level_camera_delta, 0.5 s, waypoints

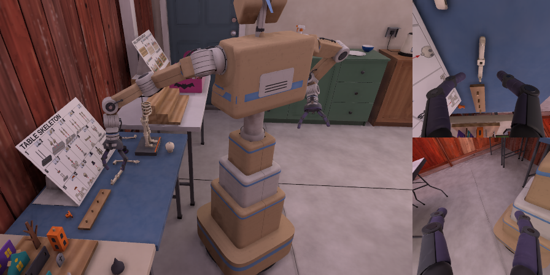R 574 718 1281, -16 51 -85, -91 26 33, 126, tips 0 -74 146, 0 74 147. L -450 817 1049, -2 96 -27, 100 0 -9, 59, tips 0 38 146, 0 -38 146. Base. Camera 881, 0 53 85, 100 1 0

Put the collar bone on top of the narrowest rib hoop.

R500500500500500500500i500500500 L499515500501510500501i500500500 B500500500
